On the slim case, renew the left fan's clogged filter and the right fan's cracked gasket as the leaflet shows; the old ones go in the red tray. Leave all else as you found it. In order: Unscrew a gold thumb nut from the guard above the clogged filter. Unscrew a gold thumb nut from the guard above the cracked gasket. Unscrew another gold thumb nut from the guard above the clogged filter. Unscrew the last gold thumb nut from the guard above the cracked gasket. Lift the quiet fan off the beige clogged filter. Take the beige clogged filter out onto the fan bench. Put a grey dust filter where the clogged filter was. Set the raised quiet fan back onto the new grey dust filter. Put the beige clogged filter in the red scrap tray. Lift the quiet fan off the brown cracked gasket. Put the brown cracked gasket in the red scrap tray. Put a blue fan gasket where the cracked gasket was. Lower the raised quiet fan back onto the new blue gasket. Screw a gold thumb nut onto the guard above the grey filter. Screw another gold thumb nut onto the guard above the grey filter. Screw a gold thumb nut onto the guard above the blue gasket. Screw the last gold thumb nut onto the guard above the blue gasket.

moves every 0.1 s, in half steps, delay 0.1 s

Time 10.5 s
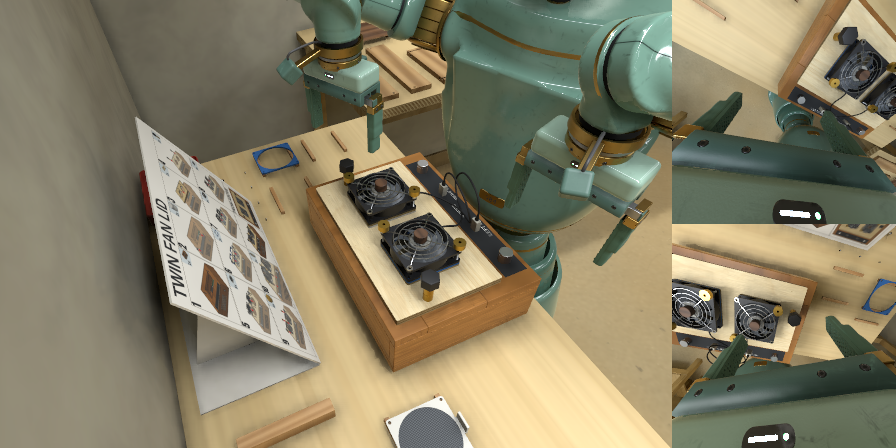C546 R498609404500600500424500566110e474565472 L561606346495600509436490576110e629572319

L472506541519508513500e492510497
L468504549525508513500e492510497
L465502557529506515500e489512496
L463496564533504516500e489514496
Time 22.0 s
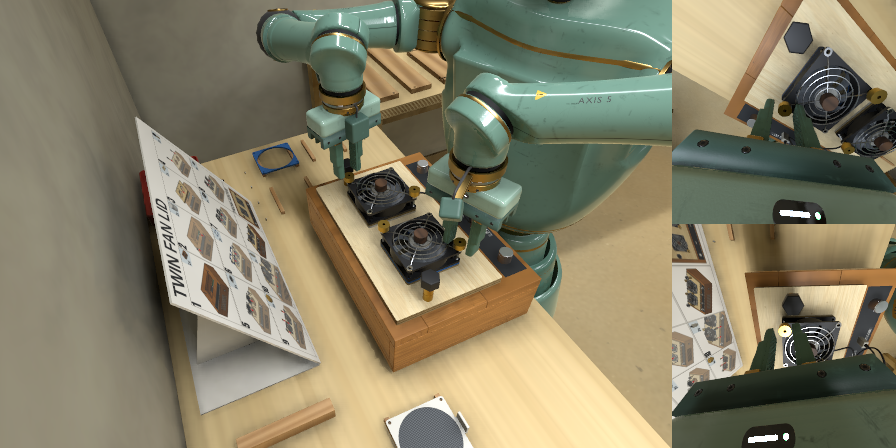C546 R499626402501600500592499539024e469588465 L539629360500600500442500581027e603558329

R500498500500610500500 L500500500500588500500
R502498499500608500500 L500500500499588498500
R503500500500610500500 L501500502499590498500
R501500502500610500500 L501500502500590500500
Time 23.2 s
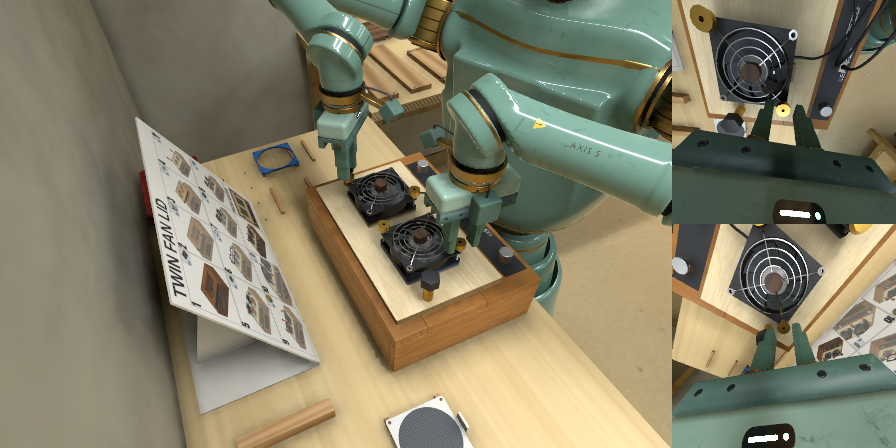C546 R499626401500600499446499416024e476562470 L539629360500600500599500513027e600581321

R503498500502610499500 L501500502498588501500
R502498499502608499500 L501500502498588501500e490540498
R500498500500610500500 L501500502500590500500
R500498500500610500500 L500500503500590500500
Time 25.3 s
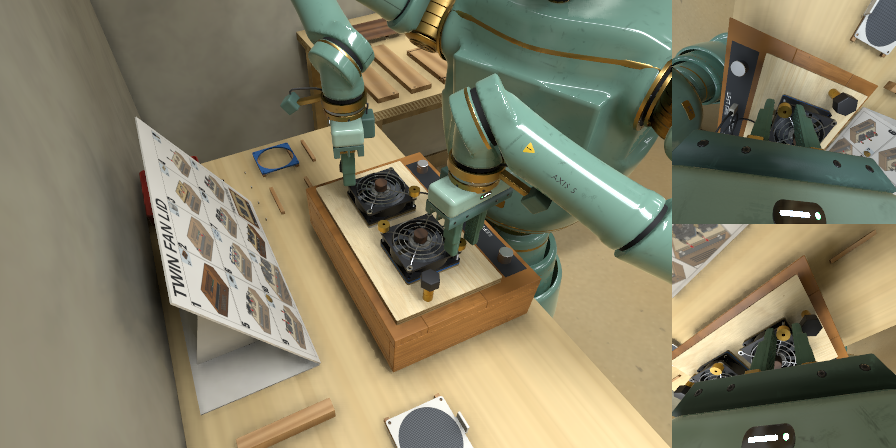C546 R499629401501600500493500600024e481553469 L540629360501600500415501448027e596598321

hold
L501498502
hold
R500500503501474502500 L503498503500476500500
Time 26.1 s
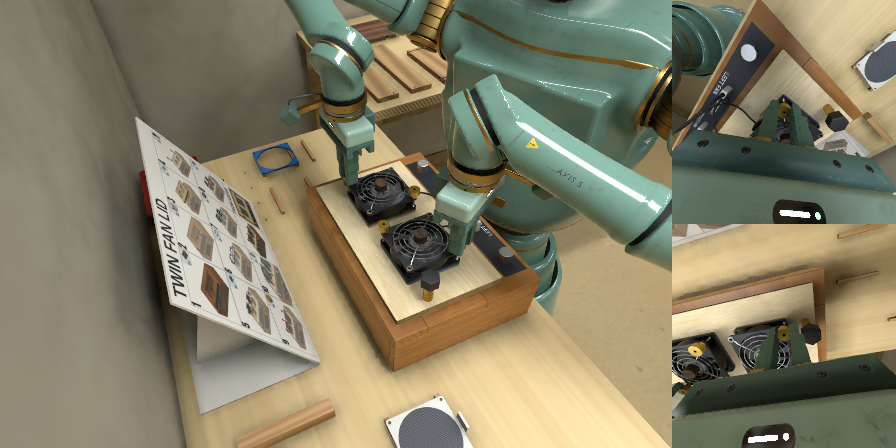C546 R499629401500600500441500581017e477560469 L539629360500600500456500410016e598591321

R498500504500388500500 L503498503500388500500
R498500504500388500500 L501498502500388500500
R497500505500390500500 L501498502499388498500
R497500505500390500500 L503496500499388498500
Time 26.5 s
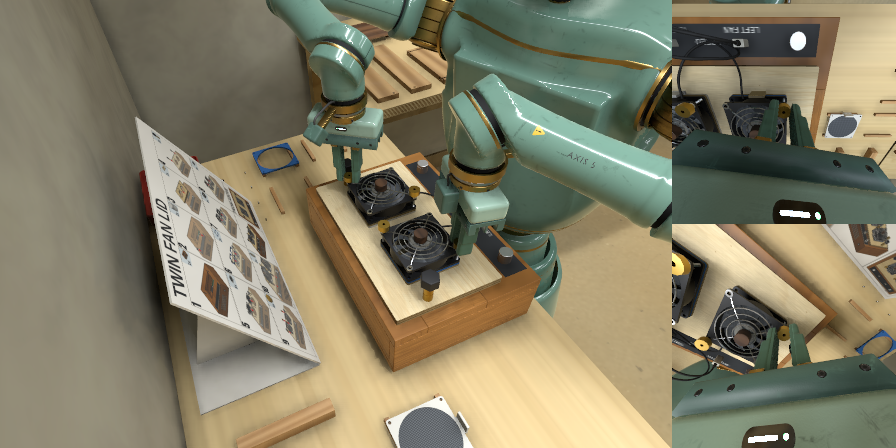C546 R499629401500600500400500509017e473569469 L539629360500600500538501407016e600581321

R497500505500388500500 L503496500499388498500
R497500505500388500500 L503496500499388498500
R497500505498388501500 L503496500500388500500
R495500504500388503500 L503498500502388499500
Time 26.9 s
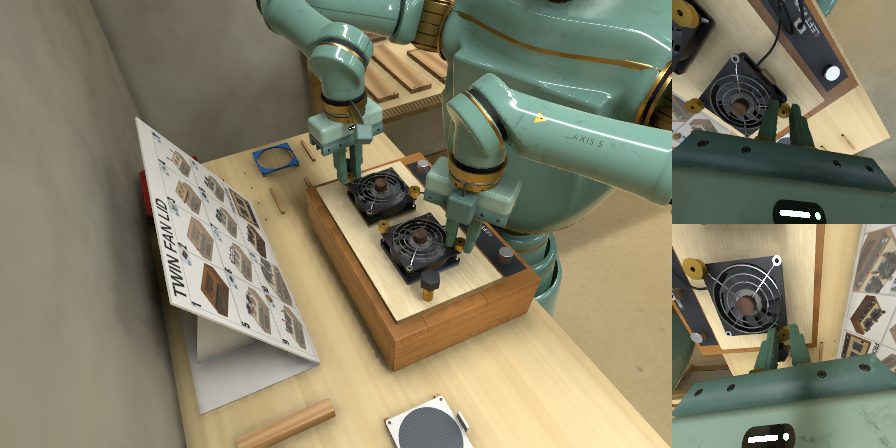C546 R499629401501600500427500432017e470578468 L539629360499600500594501467016e602571323

R495500504500390503500 L504498499500388497500
R497500503500390503500 L504498499499388498500
R497500503500390503500 L504498499499388498500
R497500503498388501500e498544489 L506498500500388497500
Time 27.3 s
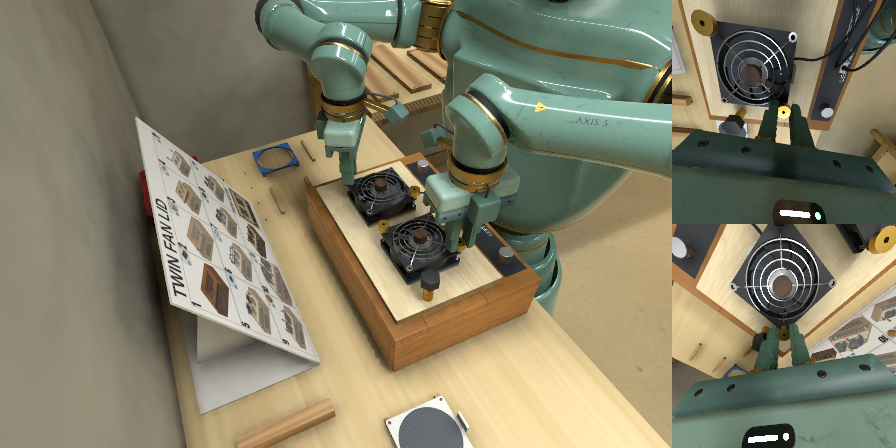C546 R499629401501600500502500400017e469586466 L539629360499600500588501548016e603562327

R496500501498388501500 L506498500500388497500
R496500501498390501500 L506498500500388497500
R496498501498388501500 L506498500500388497500e499448535
R496498501498388501500e500518497 L506498500500388497500e499458530
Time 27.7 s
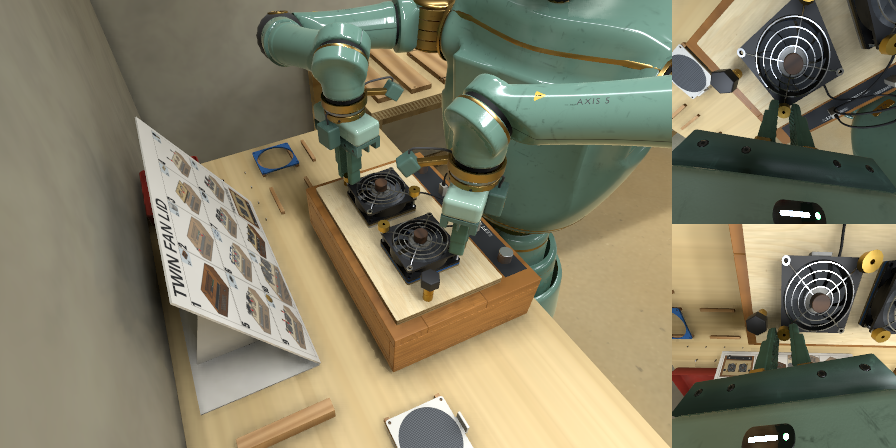C546 R499629401501600501576500436017e469595464 L539629360499600500522500598016e603552333

R497498500497390500500e500502503 L507498502500388497500e499486511
R497498500498390501500e498498504 L507498502500388497500e500496503
R497500500498388501500e500502503 L505498503502388499500e501494504
R497500500498390501500e500502503 L505498503502388499500e500500500
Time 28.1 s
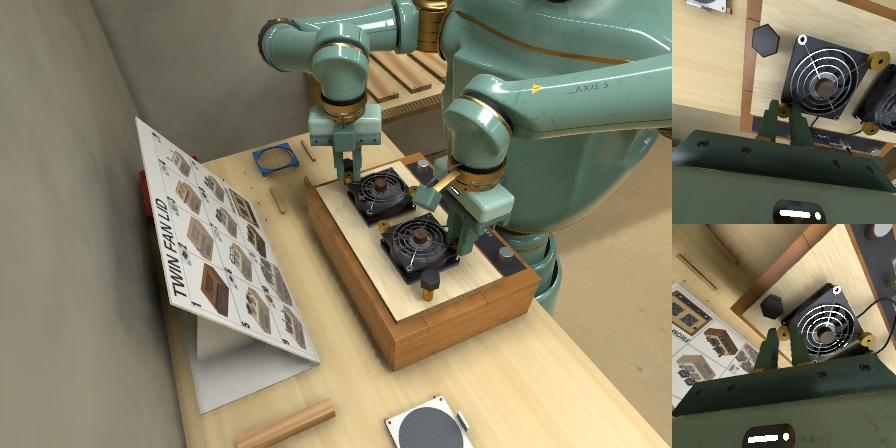C546 R499629401501600500599499515017e469595464 L539629360499600499441500581016e603550335

R497500500498390501500 L505498503502388499500e502502499
R497500500498414501500 L505498503502414499500e503502497
R497500500498458501500e500510500 L505498503502458499500
hold
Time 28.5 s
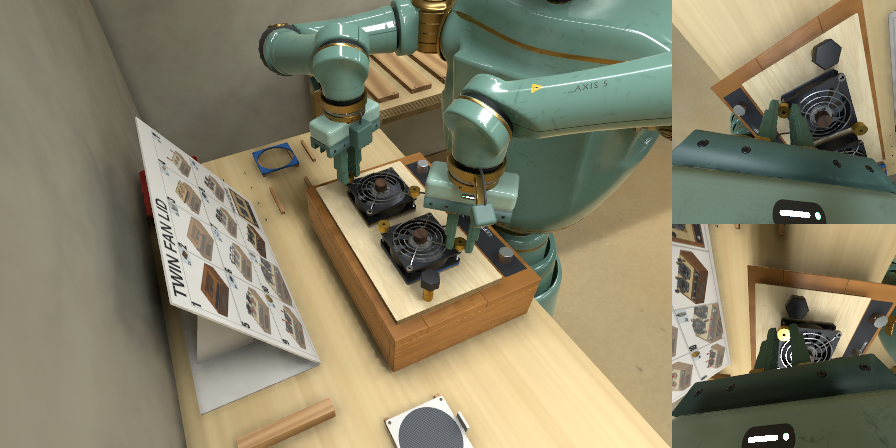C546 R499629401501600501567499574017e469597463 L539629360500600499403500525016e603550334

hold
hold
R497500500498500501515 L504498505502500499515
R497500500498500501507 L504498505502500499511
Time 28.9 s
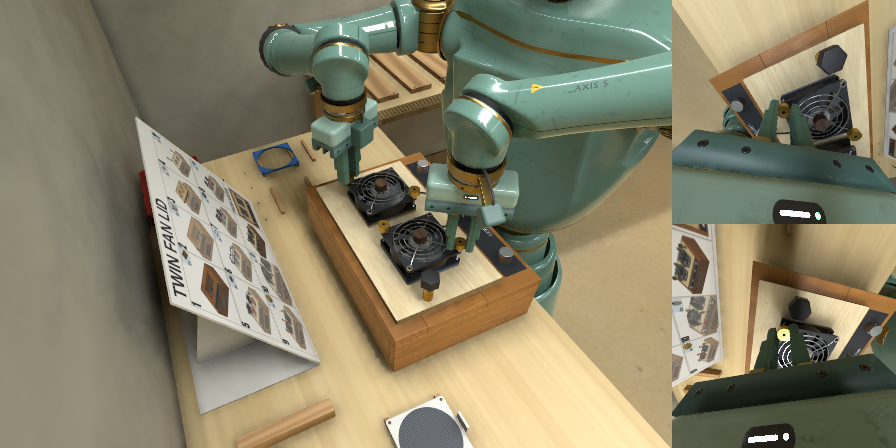C546 R499629401501600500565499576017e469597463 L539629360500600499403500523019e603550335

hold
R501500502
R501492502 L502498499500520500500
R501478502 L500498500500558500500
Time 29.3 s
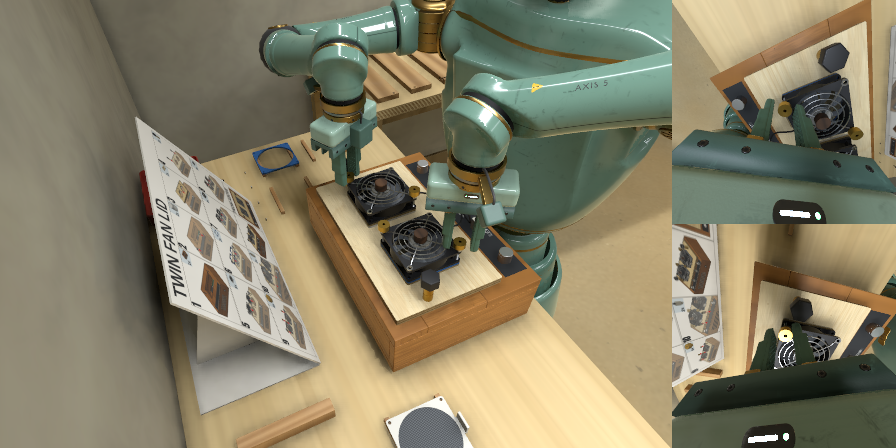C546 R499629401500600500565500576024e469597463 L540629360500600500403501524027e603551334

R501476502500526500500 L500500500500582500500
R501488502500570500500 L500500500500588500500
R501496502500600500500 L501500502500590500500
R501498502500610500500 L501500502500590500500
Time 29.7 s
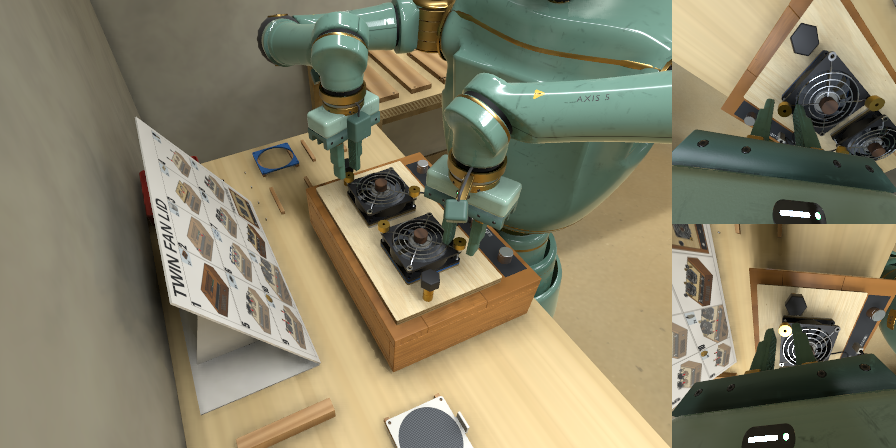C546 R499625402500600500587500549024e469589465 L539629360500600499435500576027e603558329

R500498500500612500500 L500500500500590500500
R502498499500610500500 L500498500500590500500
R503498500499610498500 L501498502500588500500
R501498502500610500500 L503500500500588500500
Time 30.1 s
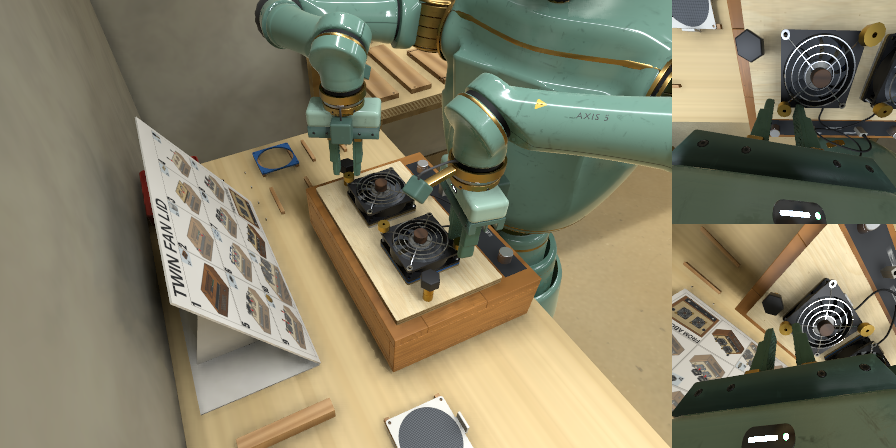C546 R499625401500600500594500467024e470580467 L539629360500600500498500600027e602566325

R500500503500610500500 L500500500500590500500
R501500502500610500500 L500500500500588500500
R500498500500608500500 L501500502500588500500
R502496499500610500500 L501500502500590500500
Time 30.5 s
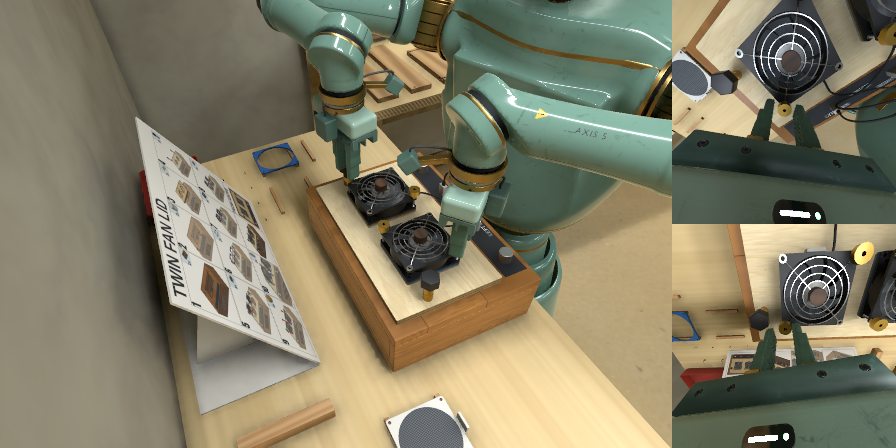C546 R499626401500600500537500407024e472571469 L539629360500600500562500579027e602574322

R502498499500610500500 L501500502500588500500
R501498502500610500500 L500500500500590500500
R501498502500608500500 L500498500498590501500
R501498502500610500500 L501498502498588501500e493538495
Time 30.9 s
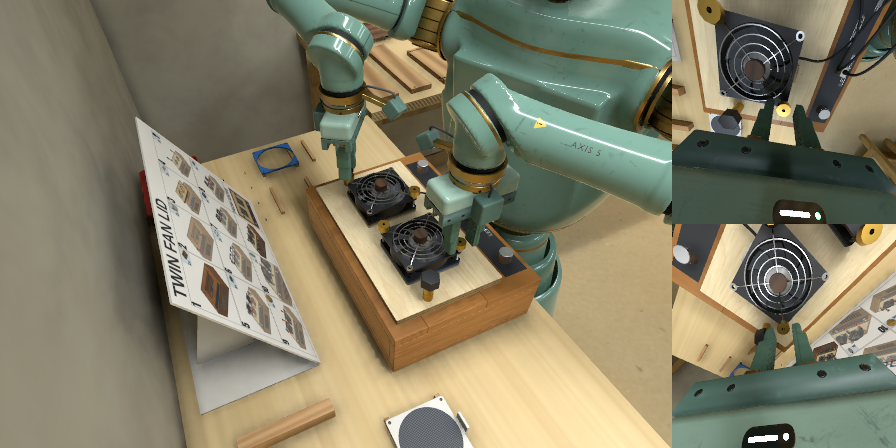C546 R499625401500600500456500410024e475563470 L539629360500600501598500522027e600581321

R500498500500612500500 L501500502500588500500
R501498502500610500500 L501500502500590500500
R501500502500608500500 L500500503500590500500
R501500502500610500500 L500500503500588500500
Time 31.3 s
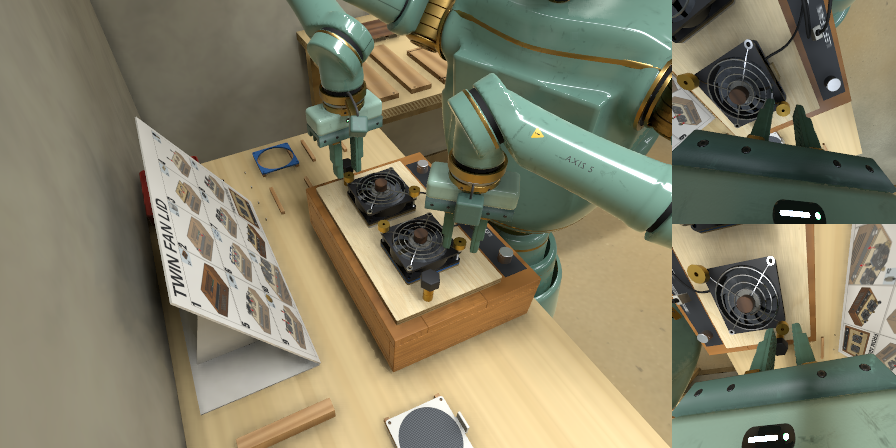C546 R499625401500600500404500474024e480554470 L539629360500600501589500455027e598589321

R501498502500612500500e516478500 L501500502498590501500e489536502
R501498502500610500500e501498502 L503500500498590501500
R501498502499610498500e498504501 L500500500500588500500e498514501
R501498502499610498500e500500500 L498498501500588500500e498500501
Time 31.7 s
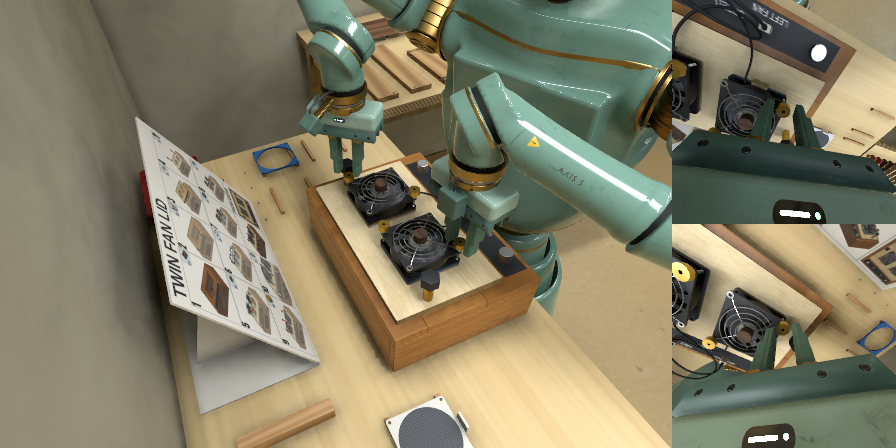C546 R499625401500600500416500555024e482551470 L539629360500600500540501408027e597595321

R501500502500610500500e502498499 L501498502500588500500e498502501
R500500500500610500500e499500498 L503500500500590500500e499502498
R500502500500586500500e496508501 L501500502500590500500e500500500
R501502502500540500500 L501498502500590500500e500500500
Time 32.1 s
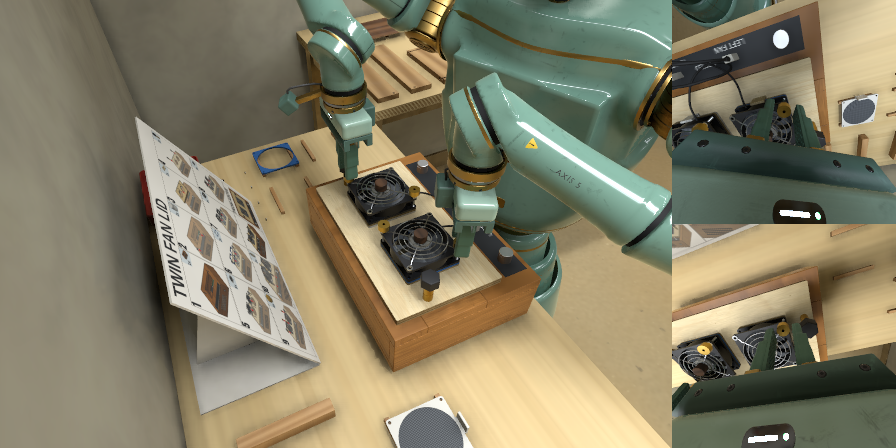C546 R499626401500600500483500599024e482551469 L539629360500600500473500404027e597595321

R501508502e490514498 L501498502500590500500e500500500
R500516500 L501500502500588500500
R499516498 L500500500500570500500
R500508500 L500500500500532500500
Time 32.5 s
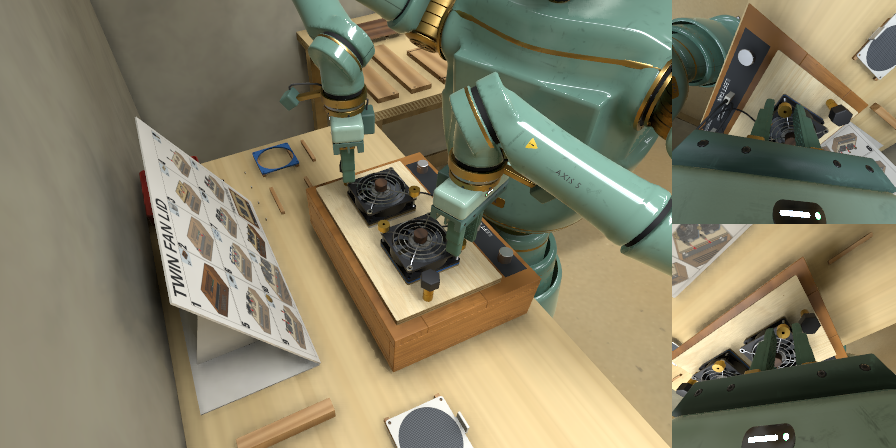C546 R499628401500600500493500600024e480554469 L540629360500600500419500441027e596598321

hold
R501498502 L501498502
L500498500500500500500
hold
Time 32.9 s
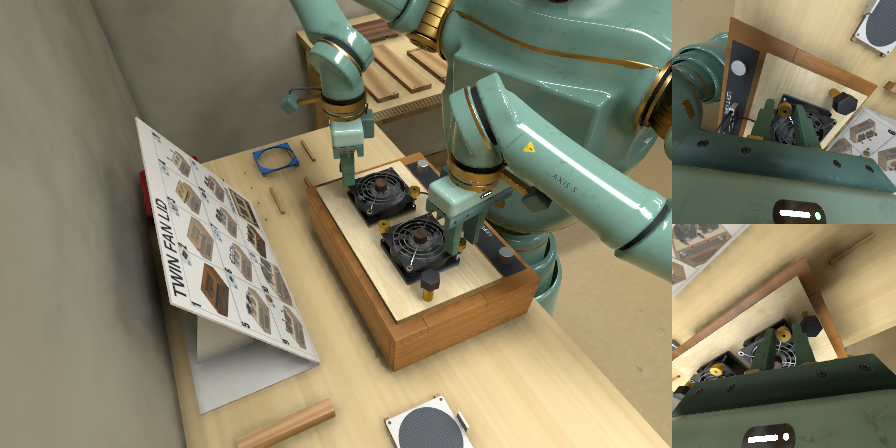C546 R499629401500600500493500600024e480554469 L539629360501600500415501447027e596598322

hold
R501498502500500500476 L501498502500500500472
hold
hold
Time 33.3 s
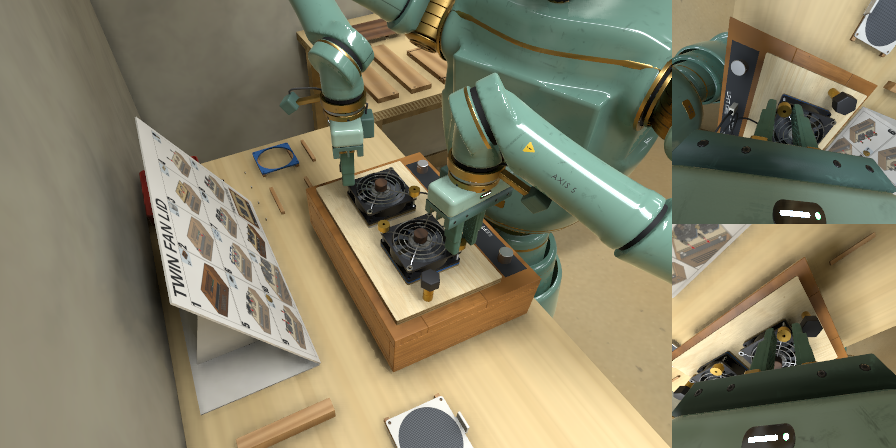C546 R499629401500600500493500600017e480554469 L539629360501600500415501448017e596598322

hold
R501500502500476500500 L503500503500474500500
R501500502500430500500 L503500503500430500500
R500500503500400500500 L503500503500400500500
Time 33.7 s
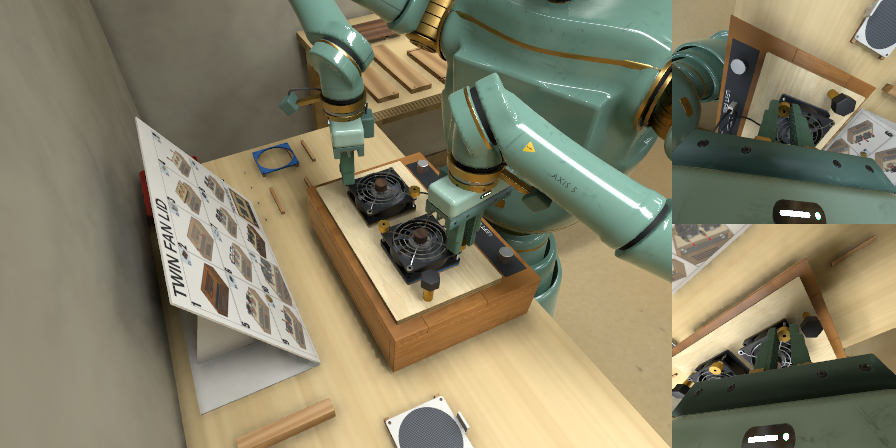C546 R499629401500600500478500598017e479557469 L539629360500600500424500435016e597595321

R500500503500390500500 L501500502500390500500
R500500506500388500500 L501500502500386500500
R500500506500388500500 L501500502499386498500
R500500506500388500500 L503500500499388498500
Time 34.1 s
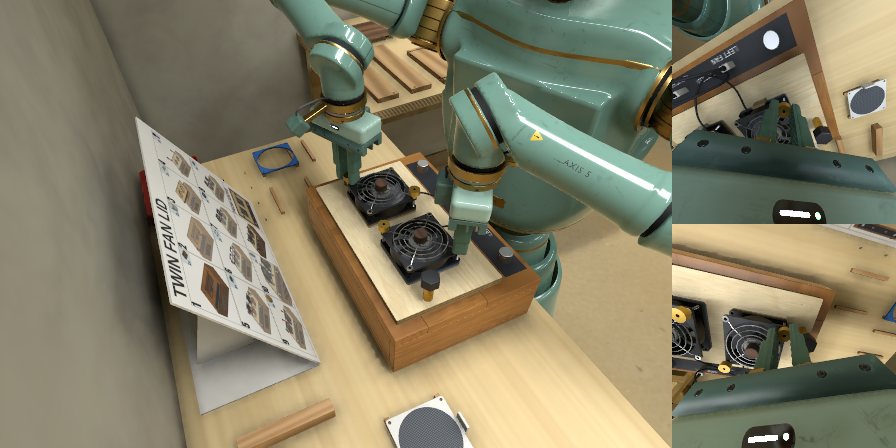C546 R499629401500600500413500549017e474566469 L539629360499600501497501400016e599585321

R497500505500390500500 L503502500499390498500
R497500505501390502500 L503502500499390498500
R497500505501388502500 L503500500499388498500
R495500507501388502500 L503500500500388497500
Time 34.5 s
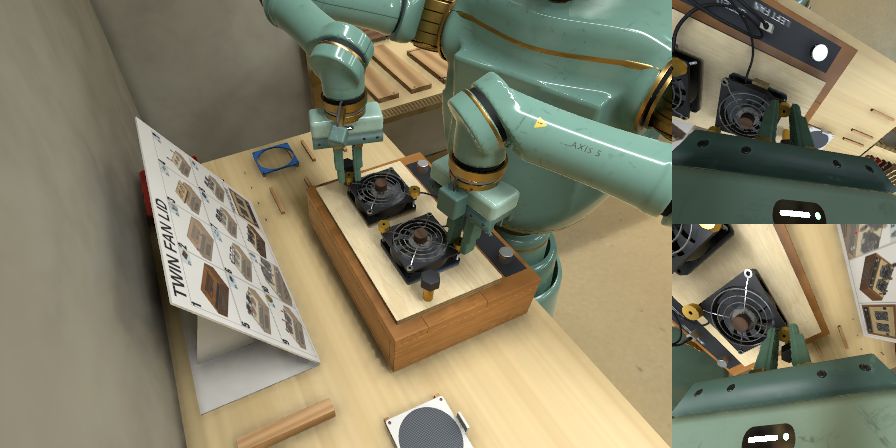C546 R499629401501600499405500468017e471575468 L539629360499600500572501431016e601576322

R494500505501390502500 L503500500500388497500
R494500505500388503500 L503500500499386498500
R493500504500390503500 L504500502499388498500
R493500504500388503500 L504500502499388498500
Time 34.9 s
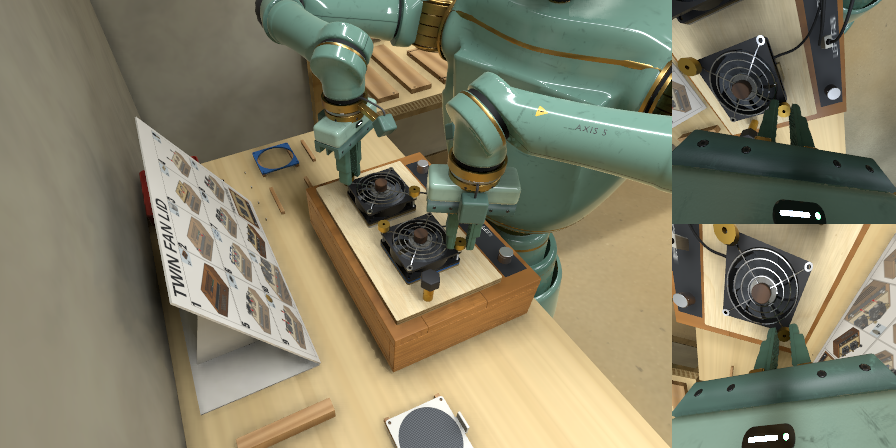C546 R500629401501600500461500408017e470583467 L539629360499600500600501508016e602567325

R493500504500388503500e495546494 L504500502500388497500
R491500502497390503500 L504500502502390499500
R493500501497388503500 L504500502500388497500
R492500499497390503500 L506500500500388497500
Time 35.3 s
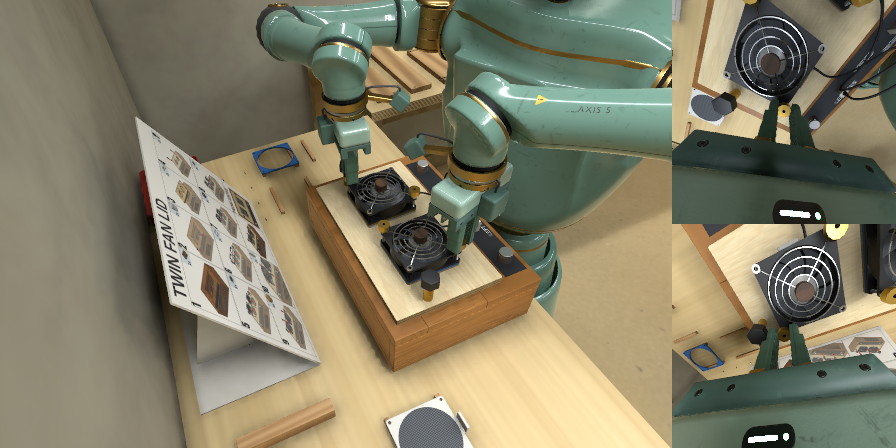C546 R500629401501600500543499410017e469592465 L539629360499600500560501580016e603557329

R493500498498390501500e501526492 L506500500500386497500
R493500498497388503500e500510497 L506500500500388497500e501464526
R496500498497388503500e500504503 L506500500502388499500e500478516
R496500498498390501500e500500503 L504500502502388499500e499488508
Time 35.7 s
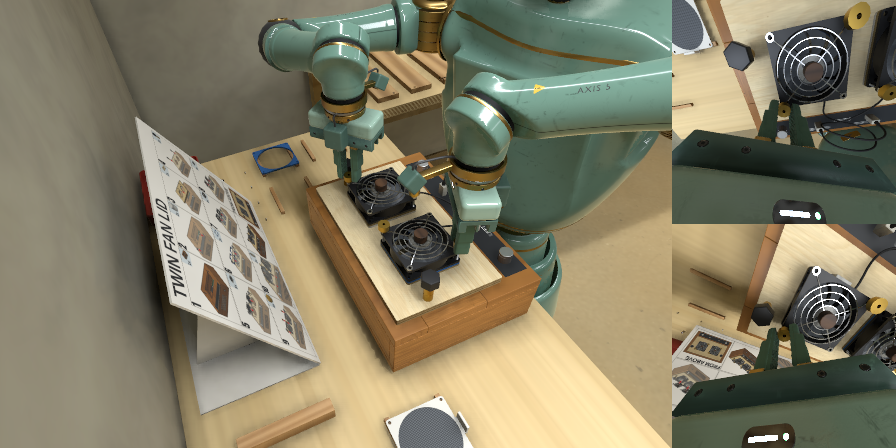C546 R499629402501600500596499473017e469595464 L539629360499600499480500598016e603550334

R496500498498390501500e498500501 L504500502502388499500e498500501
R496498498498388501500e500502500 L504500502502388499500e500502500
R497498497498388501500e500504500 L504500502502388499500e502504496
R499498498497414500500 L506500500502414499500e503508492
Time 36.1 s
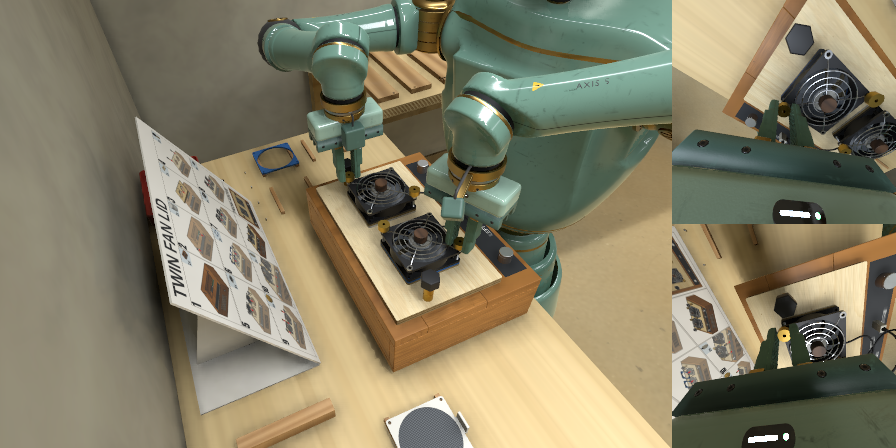C546 R499629402501600501584499554017e469595464 L539629360500600499413500550016e603550334

R499498498497460500500 L506500500502458499500
R500498500498490501500
hold
hold
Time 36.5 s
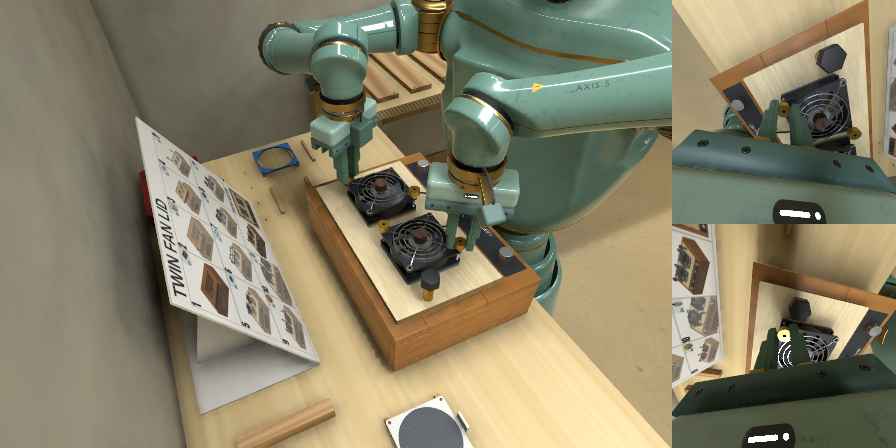C546 R499629402501600500565499576017e469596464 L539629360500600500403500523016e603550334

R500498500498500501515 L506500500500500500515
R500498500498500501507 L506500500500500500511
hold
hold
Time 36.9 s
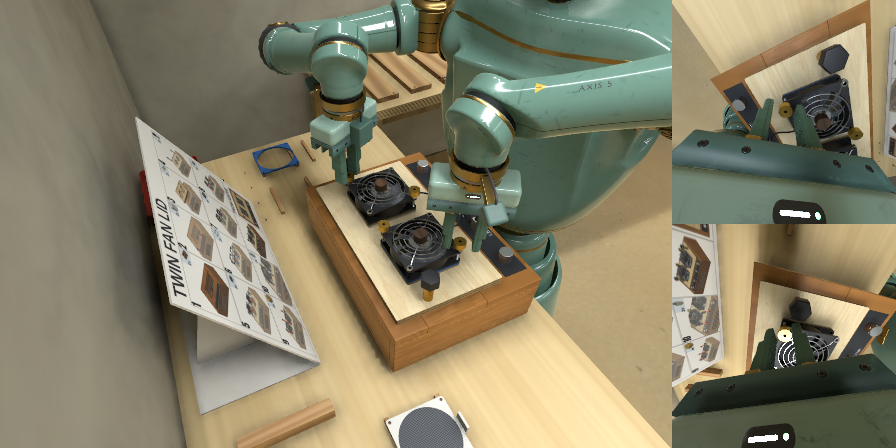C546 R499628401501600500565500576024e469596464 L540629360500600500403500523027e603550334

R500492500 L498500501500522500500
R500480500 L498498501500558500500
R502478499500526500500 L501498502502582499500
R502488499500570500500 L501500502500588500500
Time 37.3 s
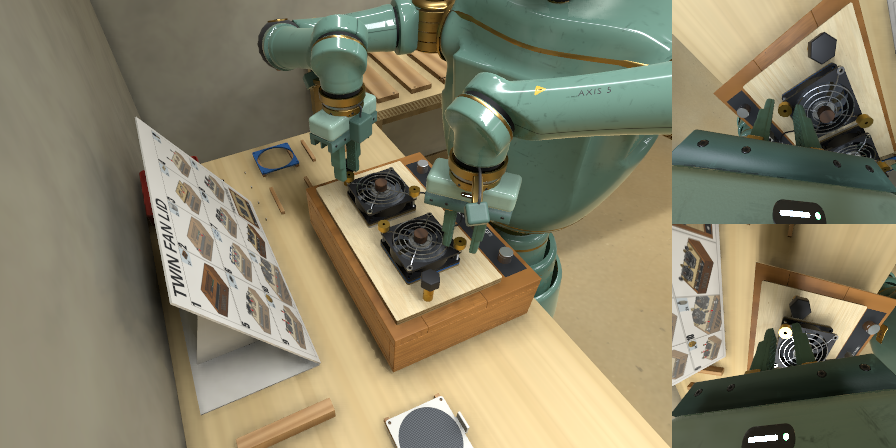C546 R499625401500600499571500570024e469593464 L540629360500600500418500557027e603555331

R500498500500600500500 L500500500500588500500
R500500503500610500500 L501500502500590500500
R501498502500610500500 L501500502500590500500
R503498500500610500500 L501500502500590500500
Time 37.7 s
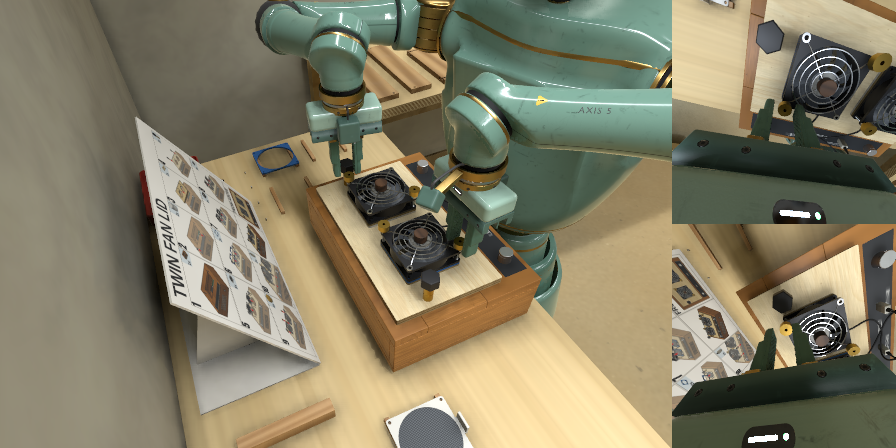C546 R498625401500600500600500498024e470584466 L540629360500600500472500596027e603563326

R501498502500610500500 L501500502500588500500
R501498502500610500500 L501500502500588500500
R501498502500612500500 L500498500498590501500
R501498502500610500500 L500498500498590501500
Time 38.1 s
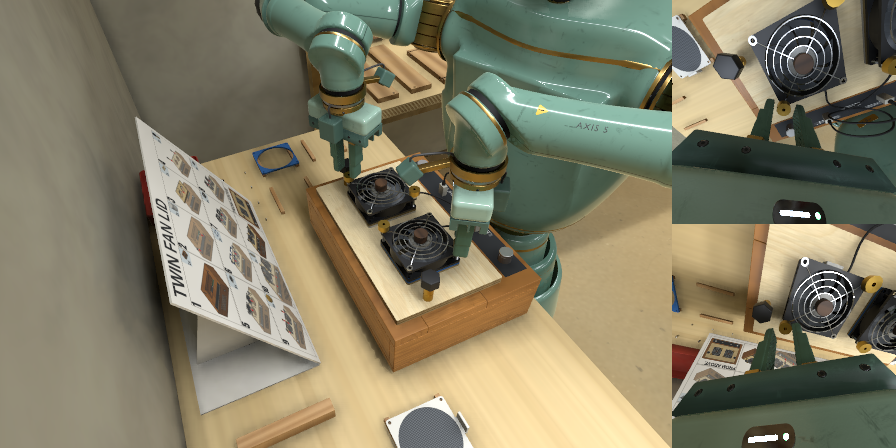C546 R499625401500600500564500423024e471575468 L539629360500600500540500592027e602570323

R501498502500608500500 L500498503500590500500
R501500502500608500500 L500500503500588500500
R501500502500610500500 L501500502499588498500
R501498502500612500500 L500500500499590498500
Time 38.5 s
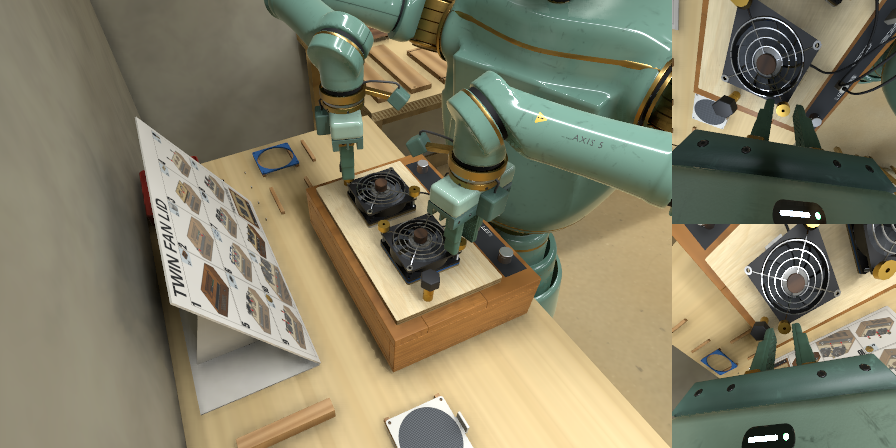C546 R499625401500600500485500401024e474566469 L539629360500600500589500545027e601578322

R501498502500608500500 L500500500500588500500e490540495
R500498500500610500500 L500500500500590500500
R500498500500610500500 L501500502500588500500
R500498500500610500500e527454500 L501500502500588500500
